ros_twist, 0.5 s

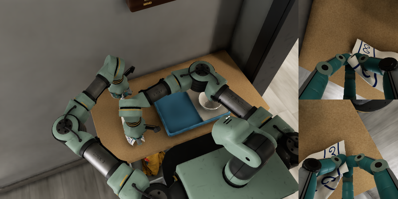R 351 194 65, -4 0 -100, -45 90 2, 0, tips 0 -11 145, 5 1 142, -5 2 143. L 576 201 94, 16 0 -99, -54 -84 -9, 2, tips 0 16 146, 5 2 148, -4 2 148. Base. Camera -74 246 1006, 53 -15 -84, -35 -94 -5

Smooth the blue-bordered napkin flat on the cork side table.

right_twist: {linear: {x: 0.003, y: -0.028, z: -0.030}, angular: {x: 0.00, y: 0.00, z: 0.00}}
right_gripper: {position: 0.032}
right_thumb: {thumb_x: 0.000, thumb_y: 0.000, thumb_z: 0.000}
right_index: {index_x: 0.000, index_y: 0.000, index_z: 0.000}
right_middle: {middle_x: 0.000, middle_y: 0.000, middle_z: 0.000}
left_twist: {linear: {x: -0.002, y: -0.024, z: -0.024}, angular: {x: 0.00, y: 0.00, z: 0.00}}
left_gripper: {position: 0.015}
left_thumb: {thumb_x: 0.000, thumb_y: 0.000, thumb_z: 0.000}
left_index: {index_x: 0.000, index_y: 0.000, index_z: 0.000}
left_middle: {middle_x: 0.000, middle_y: 0.000, middle_z: 0.000}
cmd_vel: {linear: {x: 0.000, y: 0.000}, angular: {z: 0.000}}
